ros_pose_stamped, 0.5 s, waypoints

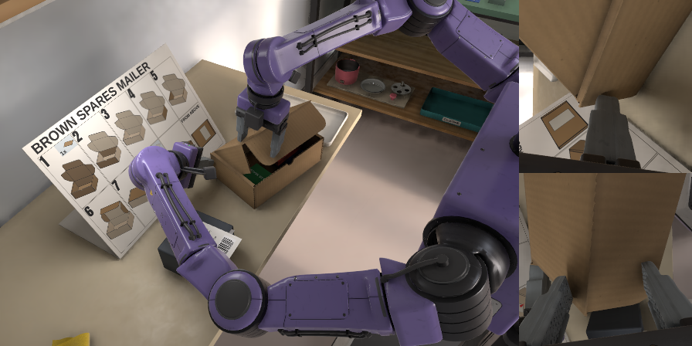R 511 70 174, 13 1 -99, -99 -11 -13, 71. L 644 108 65, 9 -78 -62, -7 61 -79, 0. Base. Camera 105 604 794, 41 -54 -73, -81 -59 -2
right_pose: {position: {x: 0.5106, y: 0.0705, z: 0.1743}, orientation: {x: -0.743, y: 0.667, z: -0.044, w: 0.045}}
right_gripper: {position: 0.0707}
left_pose: {position: {x: 0.6438, y: 0.1081, z: 0.0649}, orientation: {x: -0.053, y: 0.898, z: -0.436, w: 0.026}}
left_gripper: {position: 0.0000}
base: {forward: 0.0000, left: 0.0000, turn_left: 0.000}

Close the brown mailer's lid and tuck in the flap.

right_pose: {position: {x: 0.5128, y: 0.0715, z: 0.1702}, orientation: {x: -0.743, y: 0.667, z: -0.044, w: 0.045}}
right_gripper: {position: 0.0701}
left_pose: {position: {x: 0.6397, y: 0.1021, z: 0.0627}, orientation: {x: -0.052, y: 0.899, z: -0.435, w: 0.026}}
base: {forward: -0.0001, left: 0.0000, turn_left: -0.001}
